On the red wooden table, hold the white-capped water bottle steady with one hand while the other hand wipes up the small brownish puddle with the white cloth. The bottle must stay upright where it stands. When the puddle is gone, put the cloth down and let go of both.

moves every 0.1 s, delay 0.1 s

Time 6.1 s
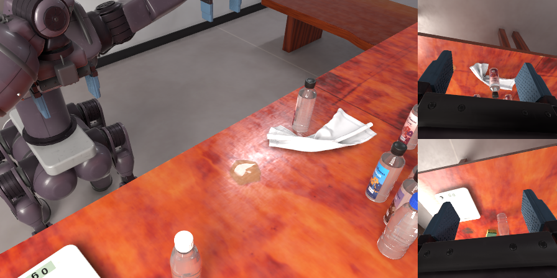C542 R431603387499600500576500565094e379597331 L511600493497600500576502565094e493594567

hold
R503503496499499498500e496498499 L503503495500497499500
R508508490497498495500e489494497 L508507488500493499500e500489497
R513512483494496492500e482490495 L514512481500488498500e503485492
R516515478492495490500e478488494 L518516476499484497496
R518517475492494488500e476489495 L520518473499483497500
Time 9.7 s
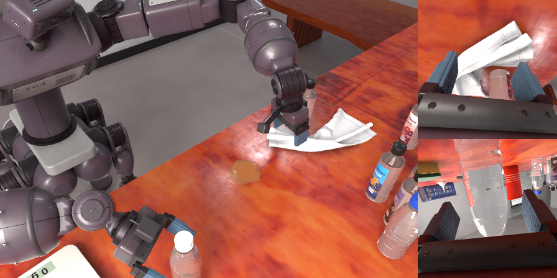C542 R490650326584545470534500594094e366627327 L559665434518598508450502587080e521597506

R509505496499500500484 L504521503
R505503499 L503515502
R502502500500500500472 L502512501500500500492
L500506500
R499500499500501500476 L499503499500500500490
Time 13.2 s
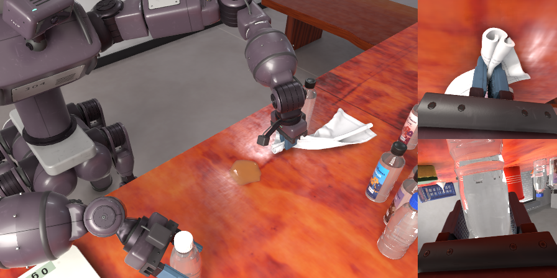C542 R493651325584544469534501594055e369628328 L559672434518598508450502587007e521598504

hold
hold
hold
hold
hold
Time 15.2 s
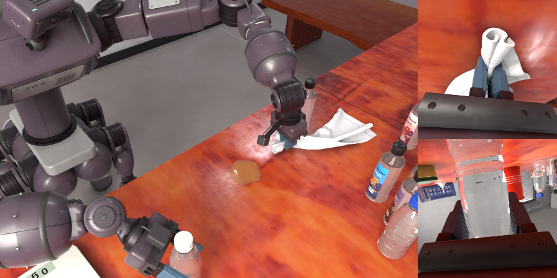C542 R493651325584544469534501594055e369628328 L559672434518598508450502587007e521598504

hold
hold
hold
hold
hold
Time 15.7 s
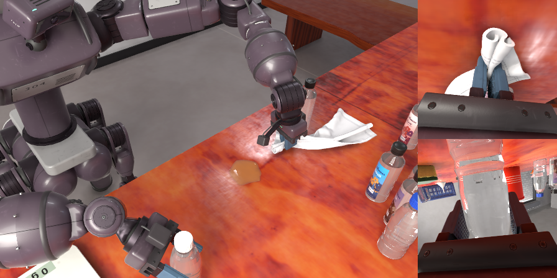C542 R493651325584544469534501594055e369628328 L559672434518598508450502587007e521598504

hold
hold
hold
hold
L499500500
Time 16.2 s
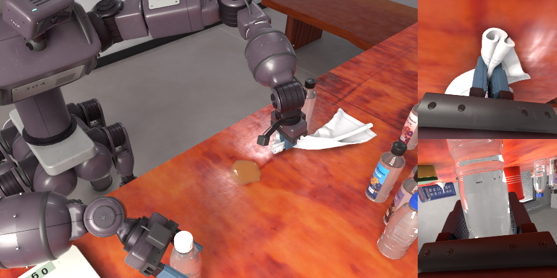C542 R493651325584544469534501594055e369628328 L559672434518598508450502587007e521598504

L496490497
L492476494
L486463490
L482459488499500500500
L482468487496504501500
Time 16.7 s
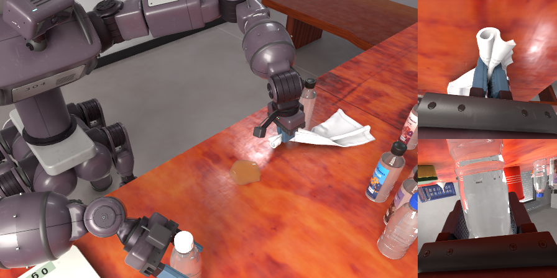C542 R493651325584544469534501594055e369628328 L553658430518598507450503587006e520594505

L484480487493509502500
L487490488490512502500
L488494488489513502500
L489497489488513502500
L489498488488514502500
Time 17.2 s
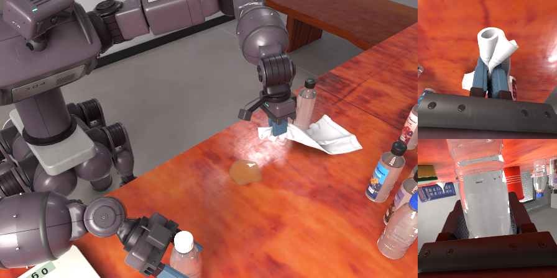C542 R493651325584544469534501594055e369628328 L546652423514598486469518593006e520592510

L488499488488514503500
L487500488488514503500
L486501488488514502500
L487501488488514502500
L489501490490511502500
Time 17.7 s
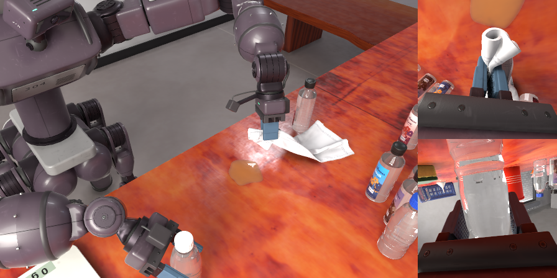C542 R493651325584544469534501594055e369628328 L540652417503592462493538592006e519593515

L492502493493508502500e500505504
L496501496496505501500
L499501499
hold
hold
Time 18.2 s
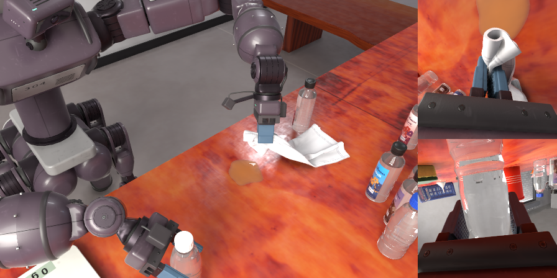C542 R493651325584544469534501594055e369628328 L538653415499590456500544590006e519594516

hold
hold
hold
hold
hold
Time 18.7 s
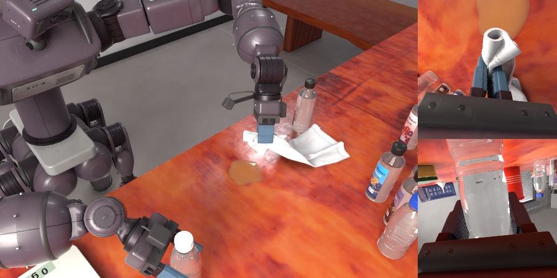C542 R493651325584544469534501594055e369628328 L538653415499590456500544590006e519594516

L493510493499500501500
L486521485498500502500
L481530479497501502500
L481533478496501503500
L483530481
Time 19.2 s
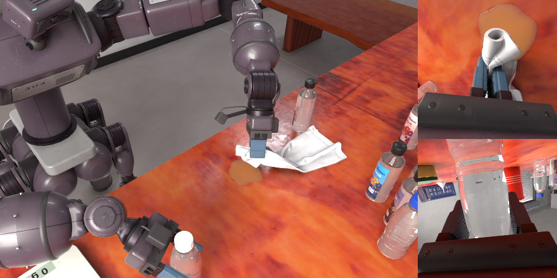C542 R493651325584544469534501594055e369628328 L531665407495588452499548588006e521597508

L485523487
L477513492
L467506495
L461501497
L462501496
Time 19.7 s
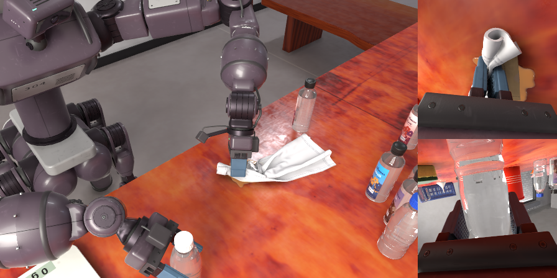C542 R493651325584544469534501594055e369628328 L516672402495587452499548587006e521598503

L466500488
L472500478
L482500469
L490500464
L491500463
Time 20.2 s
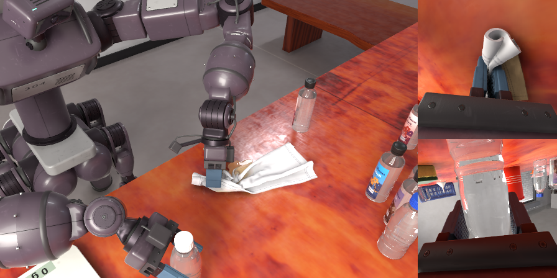C542 R493651325584544469534501594055e369628328 L504672389495587452499548588006e520598488

L487499468
L480499490499500500500
L475500514
L472500528e504498517
R500500500 L472500530e504499519
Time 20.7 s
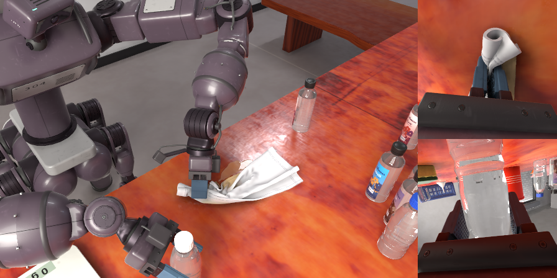C542 R493651325584544469534501594055e369628328 L492672387495587451499549587006e519598484

L472500530e503498517
L475500526e502498514
L490501509
L506501491
L518501478
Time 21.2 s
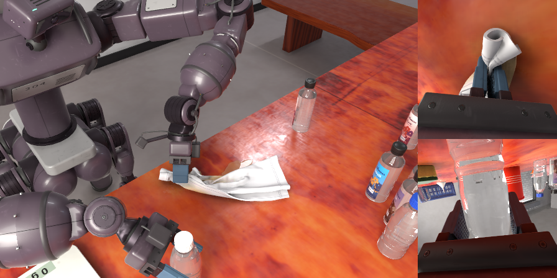C542 R493651325584544469534501594055e369628328 L485672395495587451498549587006e520597488

L523500471
L525499468
L522499470e496504480
L513499482e498505489
hold
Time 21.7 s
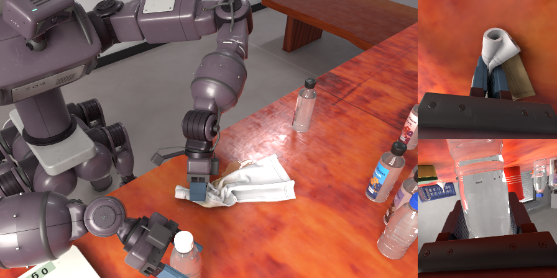C542 R493651325584544469534501594055e369628328 L495672381494587451498549587006e518599479

L501500500
L500500500
L497500501
L485500507
L472501513
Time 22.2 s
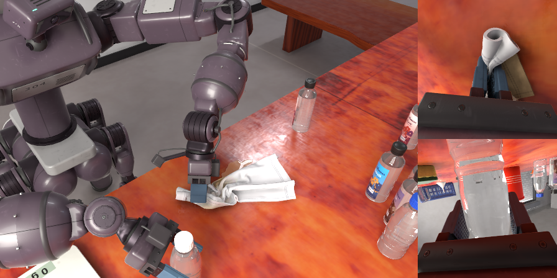C542 R493651325584544469534501594055e369628328 L493672382495587451499549587006e518598479

L464500517
L464500518
L469500521e501501504
L479500523e503502511
L502500523e504500521
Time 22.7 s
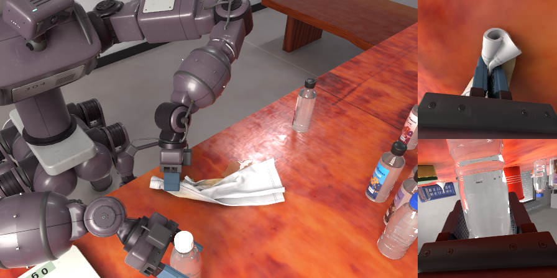C542 R493651325584544469534501594055e369628328 L476672393495587451499549587006e519597482

L525500520e505497530
L536501518e504497531
L537502517e503498530
L537501517e502498530
L537500518e501498529
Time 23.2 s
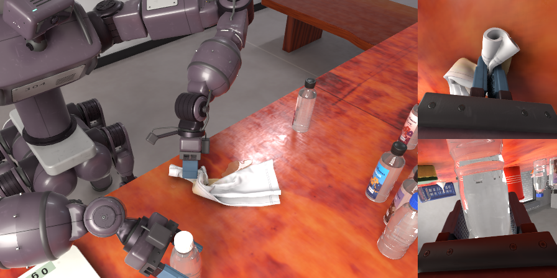C542 R493651325584544469534501594055e369628328 L493672403495587451499549587006e521596498

L536500518e500498527
L536500517e499499525
L536500517e498499522
L536500517e498499521
L536500516e498499519
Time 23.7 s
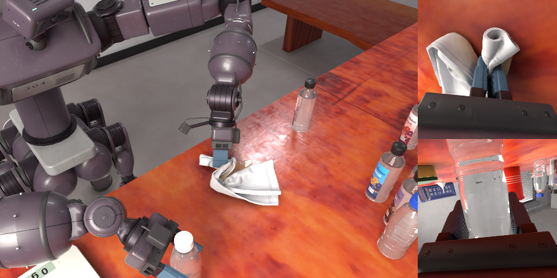C542 R493651325584544469534501594055e369628328 L513672412495587451499549587006e520595512

L537500516e498500517
L537499517e498500516
L536499517
L536499516
L536500515
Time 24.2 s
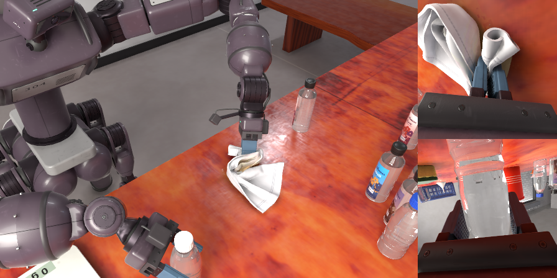C542 R493651325584544469534501594055e369628328 L532671421494587451499549587006e519595520

L537501509
L535501499
L527501483
L520500470
L516500463
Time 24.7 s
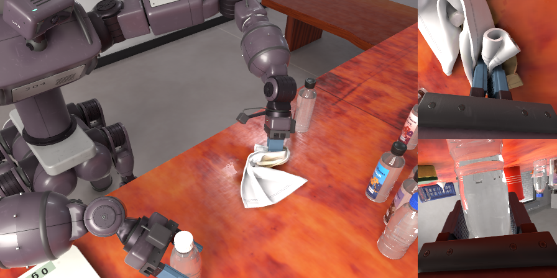C542 R493651325584544469534501594055e369628328 L549672417494587451499549587006e520597512

L516500462
L516500462
L515497464
L514485471
L513470479
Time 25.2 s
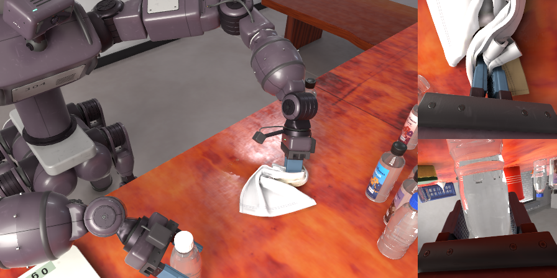C542 R493651325584544469534501594055e369628328 L557669398494587451498549587006e521600491

L511457489
R500500500 L508450496
L506448500
L506449500500500499500e498486502
L511454500501500497490e498490497
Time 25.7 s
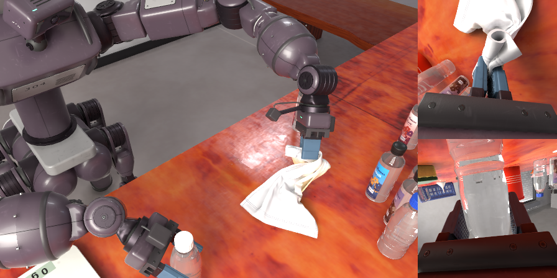C542 R493651325584544469534501594055e369628328 L562643395495587451499549587006e519592490

L517460501502500494500
L519472501503500490500
L521483501505499485500
L522492501506499482500
L522496501505500482500
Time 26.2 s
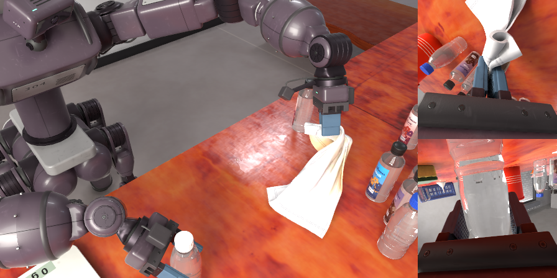C542 R493651325584544469534501594055e369628328 L573629396514590458508541591005e518587486

L519499501504500486500
L514500501503500490500
L507500500502500494500
hold
L500500500
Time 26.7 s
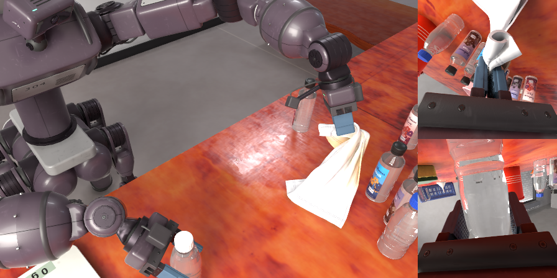C542 R493651325584544469534501594055e369628328 L579629396529588462514535593005e517586484

hold
hold
hold
hold
hold
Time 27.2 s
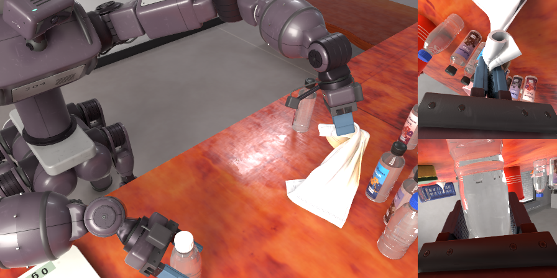C542 R493651325584544469534501594055e369628328 L579629397529588462514535593005e517586484

hold
hold
hold
hold
hold
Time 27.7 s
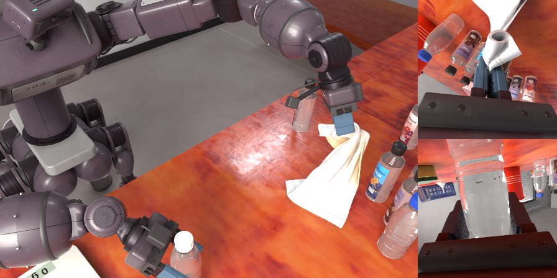C542 R493651325584544469534501594055e369628328 L579629397529588462514535593005e517586484

hold
hold
hold
hold
hold
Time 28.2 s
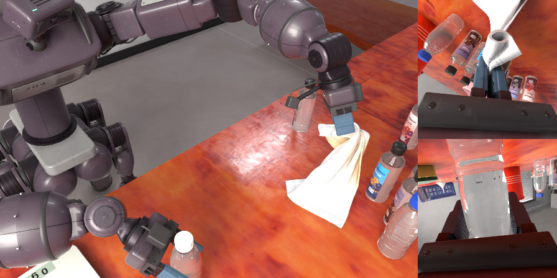C542 R493651325584544469534501594055e369628328 L579629397529588462514535593005e517586484

hold
hold
L490506504499501502500
L479512508499501504500
L471518512498500507500
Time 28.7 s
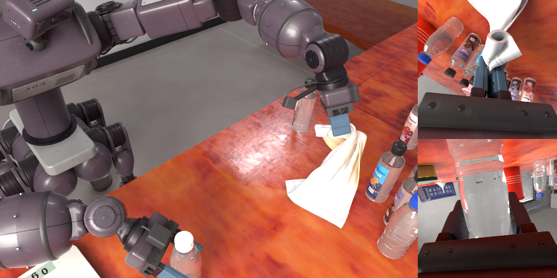C542 R493651325584544469534501594055e369628328 L574631398526588461513537592005e518586489

L465522513497500509500
L462525515497500509500
L461525515498501509500
L461524514497501510500
L462524514497500510500
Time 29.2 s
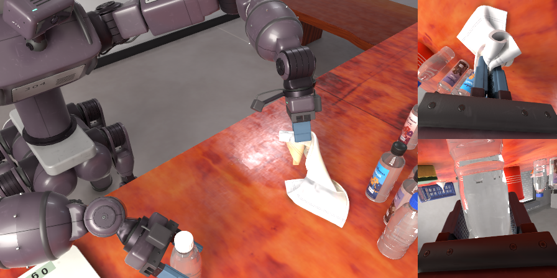C542 R493651325584544469534501594055e369628328 L554644405512589456507543590005e519588504

L462524515497500510500
L461523515497501509500e500508522
L461523515497501509500e500509520
L463523514498500509500
L468521512499500506500
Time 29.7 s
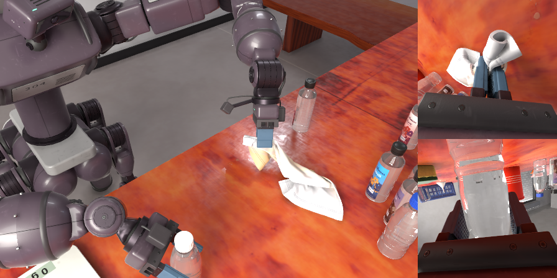C542 R493651325584544469534501594055e369628328 L533657413497588452499548588005e519591515

L472520511
L472522510
L472525510
L473523509
L475518508
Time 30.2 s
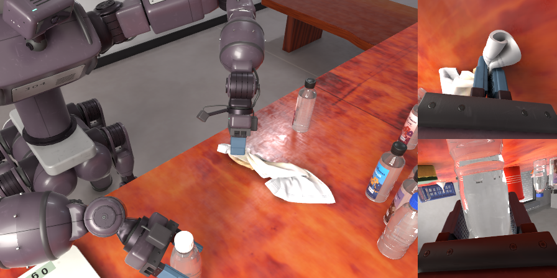C542 R493651325584544469534501594055e369628328 L518669419495587452499548588005e519593518

L470510507
L464503505
L461500497
L462501488
L466501479e504502471
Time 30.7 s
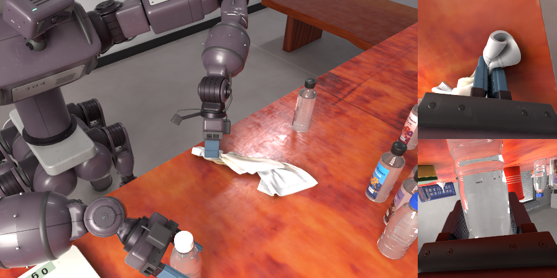C542 R493651325584544469534501594055e369628328 L499672418495587452499548588005e519592514

L469501474
L470501471
L472500471
L481500476
L491500481
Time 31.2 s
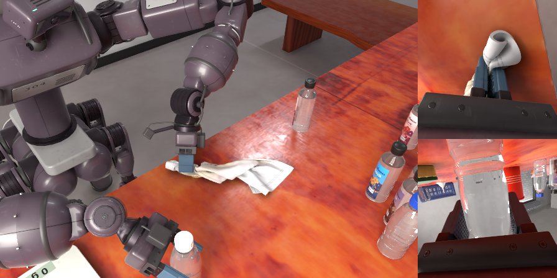C542 R493651325584544469534501594055e369628328 L485672404495588452499548588005e520593494

L497500489
hold
hold
hold
L517501505
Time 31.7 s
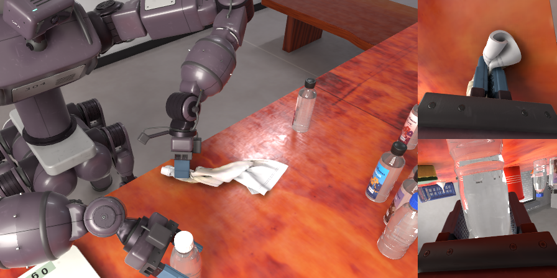C542 R493651325584544469534501594055e369628328 L484672401495587452499548588005e519592491

L533500510
L540500513
R500500500 L539499513e502503529
L539499513
L540500513
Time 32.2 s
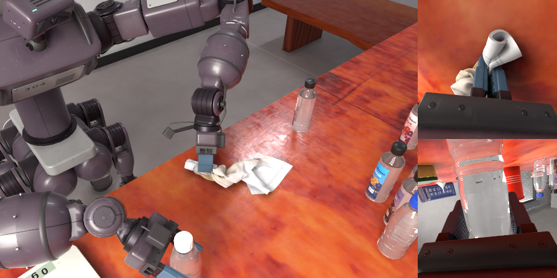C542 R493651325584544469534501594055e369628328 L503672408495587452499548588005e520593505

L540500512
L540500513
L540500511
L540499505
L539500495
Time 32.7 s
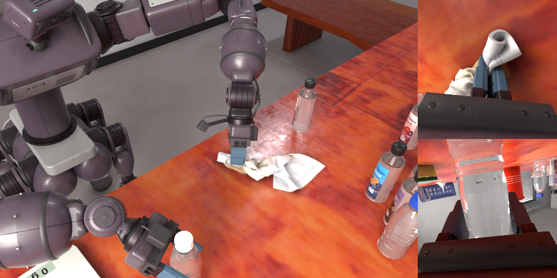C542 R493651325584544469534501594055e369628328 L525671413495587452499548588005e520593512

L537500487
L536500482
L536500481
L536501480e501510476
L535500480e501513475
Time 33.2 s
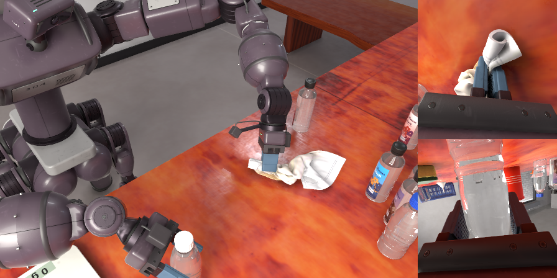C542 R493651325584544469534501594055e369628328 L545671405494587452499548588005e521597500

L533491482
L530479484
L521463490
L511452496
L507446500
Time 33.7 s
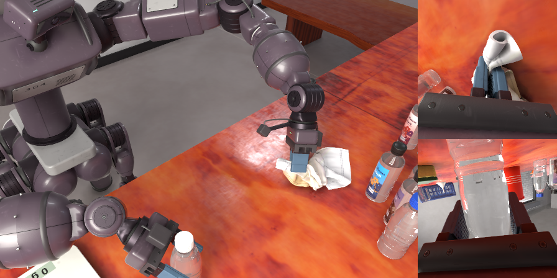C542 R493651325584544469534501594055e369628328 L558657398495587452499548587005e520596493

L507447500
L511452500500500498500
L515458499501500495500
L519470499503499490500
L521482499505499485500
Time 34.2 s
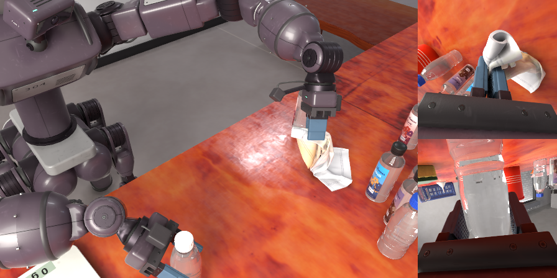C542 R493651325584544469534501594055e369628328 L565633398502589453502546589005e518588491

L522491499505500482500
L521495499505500482500
L518498499505500485500
L513500499504500489500
L507501499502500494500
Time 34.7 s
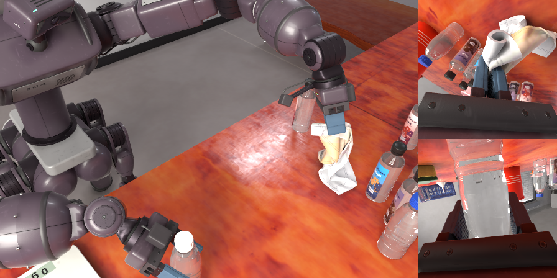C542 R493651325584544469534501594055e369628328 L576630398527588462514536592005e517585487

L503500500
hold
hold
hold
hold
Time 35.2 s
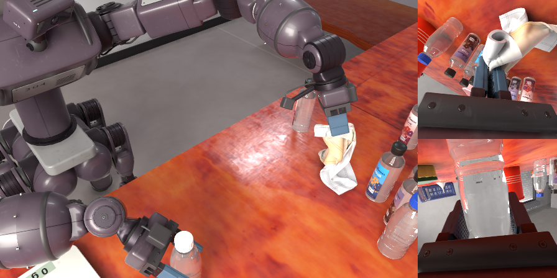C542 R493651325584544469534501594055e369628328 L576630398529588462514535593005e517585487

hold
hold
hold
hold
hold
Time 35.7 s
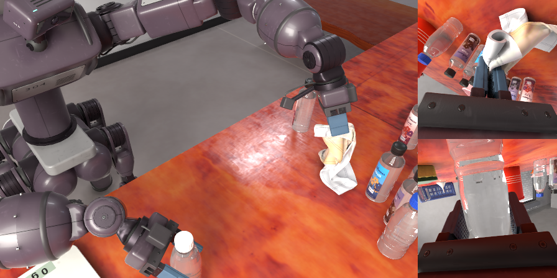C542 R493651325584544469534501594055e369628328 L576630398529588462514535593005e517585487

L499520500
L498541500e504515501
L498551500
L498549500
L497548500
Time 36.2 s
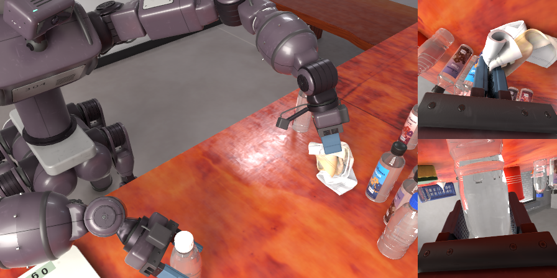C542 R493651325584544469534501594055e369628328 L575649398529588462514535593005e519592486

L498547500
L498539501
R500500500501500499539 L498528501500500500540
L499515501500500500540
L500506500500500500540
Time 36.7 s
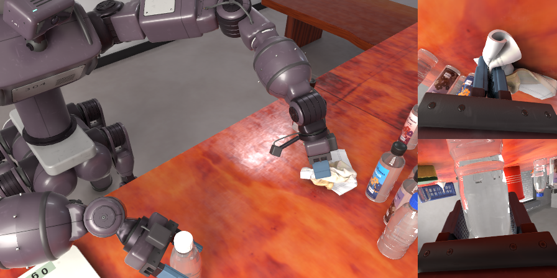C542 R493651325584544469534500594055e369628328 L575668398529588462514535593005e519597484

L500500499500500500540
L500499500500500500540
L500499500500500500540
L500500500500500500528
hold
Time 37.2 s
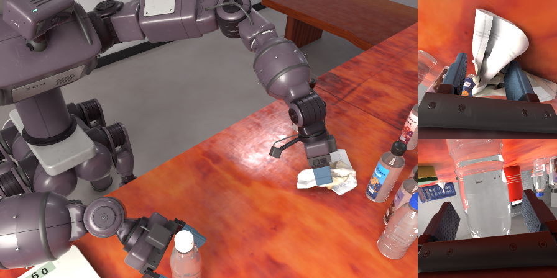C542 R493651325584544469534500594094e369629328 L575668398529588462514535593070e519597483

hold
hold
R499499500 L500498500
R490494503 L500488500
R479488507 L500476500
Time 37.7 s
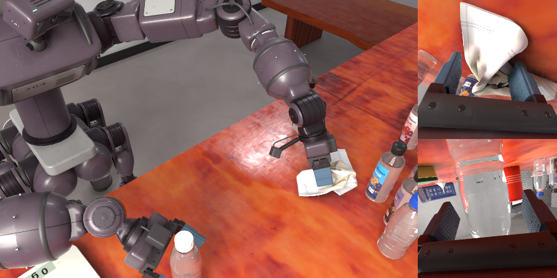C542 R491651326584544469534500594094e367628327 L575666397529588462514535593070e519597484

R469481511 L499464501
R464477513 L498457502
R462475514e467480493 L497455503e499486513
R464475513 L495455504e499488514
R471478511 L495455506
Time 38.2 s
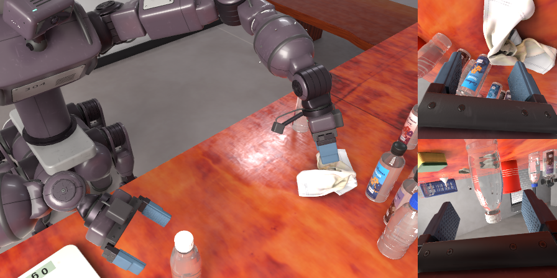C542 R473638332584544469534500594094e351620323 L573643399529588462514535593070e519589490

R479484509 L495456506
R489491504 L496464505
L497474504
L499487503
L500496501
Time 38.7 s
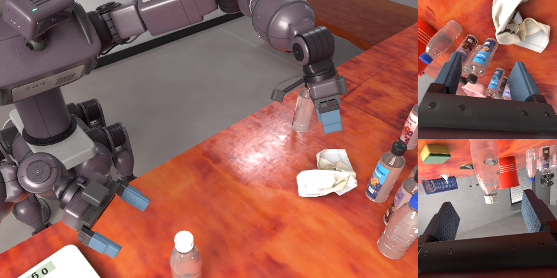C542 R467634334584544469534500594094e346617323 L571627401529588462514535593070e518584494

hold
hold
hold
hold
hold
